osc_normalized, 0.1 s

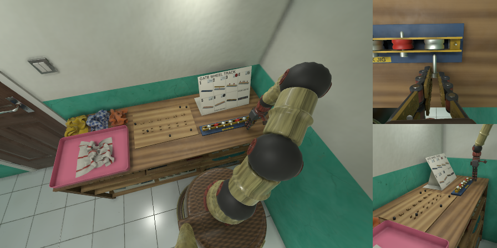R 435 -397 50, 0 1 -100, 3 -100 -1, 12. Base. Camera 43 169 932, 50 -13 -85, -25 -97 0

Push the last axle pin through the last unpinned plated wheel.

[0.000, 0.000, 0.000, 0.000, 0.000, 0.000, 0.91, 0.000, 0.000, 0.000]
